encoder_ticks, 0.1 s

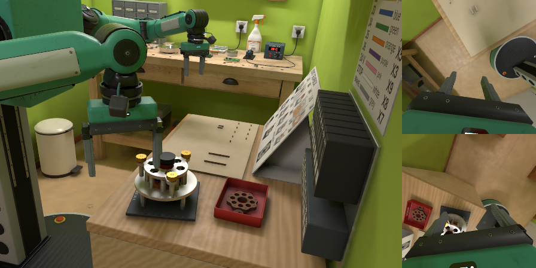R joints 86 68 -78 108 -89 98 -82, 536 -390 201, 1 0 -100, -84 -54 -1, 105. L joints 52 75 -41 117 87 -105 -7, 470 428 184, 0 0 -100, -70 -71 0, 60. Torso joints 600. Camera 766 -878 503, -17 90 -41, 98 21 6
3031,2819,1162,3282,1034,3167,1114,105,2640,2897,1583,3381,3037,853,1970,60,600

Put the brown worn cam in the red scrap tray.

3023,2883,1172,3335,1050,3171,1035,107,2640,2897,1583,3381,3037,852,1970,60,600
